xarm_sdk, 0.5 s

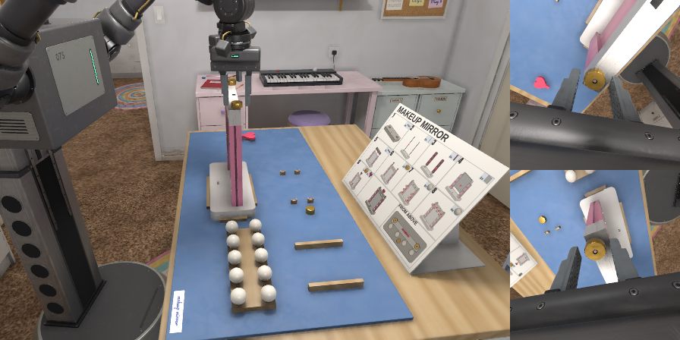R 556 -88 1135, 0 0 -100, -100 -6 0, 40. L 511 117 1135, 0 0 -100, -82 -57 0, 40. Base. Camera 672 -888 1386, -8 87 -48, 100 9 0
right.set_servo_cartesian([555.9, -88.2, 1134.8, 179.9, 0.2, -86.6])
right.set_gripper_position(312)
left.set_servo_cartesian([511.1, 117.3, 1135.5, -179.8, 0.0, -55.0])
left.set_gripper_position(311)
base.move(0.0, 0.0, 0.0)

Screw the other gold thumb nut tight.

right.set_servo_cartesian([555.5, -88.5, 1134.7, 180.0, 0.0, -18.8])
left.set_servo_cartesian([511.2, 117.0, 1136.1, -179.9, 0.2, 12.7])
base.move(-0.1, 0.0, 0.0)
